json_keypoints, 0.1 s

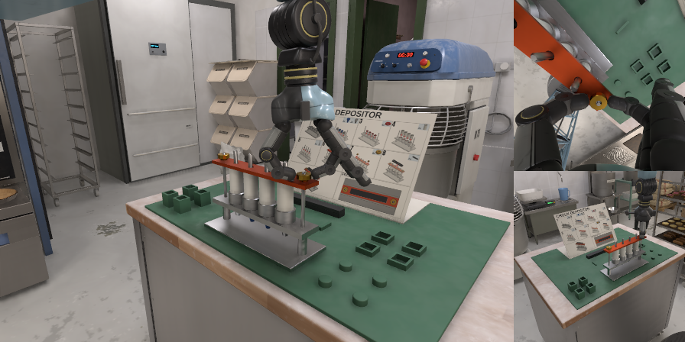R 524 13 1085, 3 -5 -100, 55 -83 5, 29, tips 0 -29 158, 30 102 174, 0 24 160, -30 107 171. Camera -15 -260 1277, 78 56 -28, 58 -82 -2
{"arm": {"points": [520.5, 19.0, 1205.0, 510.4, 33.8, 1083.9, 537.2, -7.0, 1086.5], "thumb": [0.0, -28.6, 157.7], "index": [30.3, 102.2, 173.9], "middle": [0.0, 23.5, 159.7], "ring": [-30.3, 106.8, 171.1]}}

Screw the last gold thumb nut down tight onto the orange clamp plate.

{"arm": {"points": [518.1, 16.8, 1204.9, 498.2, 27.1, 1083.5, 549.2, -0.1, 1086.6], "thumb": [0.0, -33.0, 158.0], "index": [30.3, 114.7, 165.4], "middle": [0.0, 28.4, 160.2], "ring": [-30.3, 115.9, 164.6]}}
